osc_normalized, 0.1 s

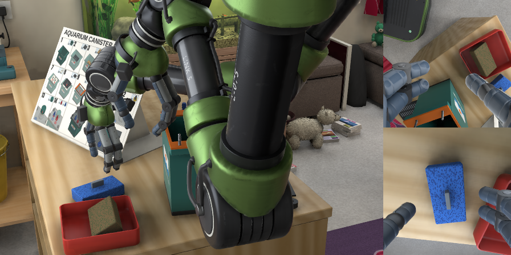R 678 -146 95, -1 1 -100, -93 37 1, 70, tips 0 -44 145, 12 43 147, -12 43 147. L 432 0 291, 0 0 -100, 98 21 0, 40, tips 0 30 146, 12 -28 146, -12 -28 147. Base. Camera -134 695 672, 51 -76 -40, -83 -55 -2

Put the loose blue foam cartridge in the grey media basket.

[-0.004, 0.001, 0.001, -0.004, 0.004, 0.004, -0.12, 0.000, 0.000, 0.000, 0.000, 0.000, 0.000, 0.000, 0.000, 0.000, 0.000, 0.000, 0.000, 0.000, 0.000, 0.000, 0.35, 0.000, 0.000, 0.000, 0.000, 0.000, 0.000, 0.000, 0.000, 0.000, 0.000, 0.000, 0.000]
